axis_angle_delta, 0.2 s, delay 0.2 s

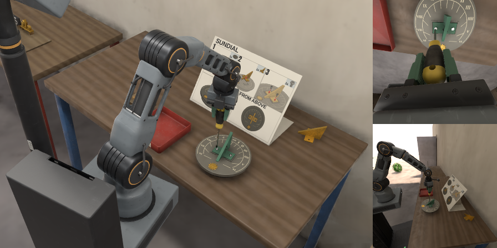R 487 -100 1060, 0 0 -100, 14 -99 0, 31. Base. Camera -531 -476 1982, 66 33 -67, 47 -88 3

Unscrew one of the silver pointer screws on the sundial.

position: -0.1 -0.4 0.0; rotation: 0.00 0.00 -1.00 55.7; gripper: 0.1
base: 0.0 0.0 0.0
